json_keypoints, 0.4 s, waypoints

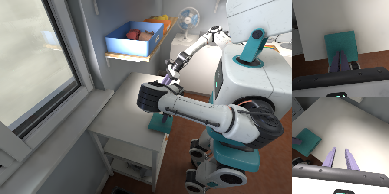R 436 -223 903, 43 28 -86, 47 -88 -5, 36. L 358 -2 834, 18 0 -98, 1 -100 1, 5. Base. Camera 254 578 1545, 27 -70 -66, -94 -34 -2
{"right": {"points": [384.4, -256.7, 1006.3, 423.1, -198.6, 904.7, 449.5, -248.4, 902.0]}, "left": {"points": [336.3, -1.1, 951.9, 358.5, -14.2, 834.0, 358.4, 11.1, 833.9]}, "base": [0.0, 0.0, 0.000]}

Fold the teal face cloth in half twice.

{"right": {"points": [349.4, -249.2, 992.3, 386.7, -173.0, 901.2, 411.9, -232.9, 885.8]}, "left": {"points": [342.3, 31.8, 1017.8, 374.2, 10.4, 902.4, 375.9, 49.7, 902.3]}}
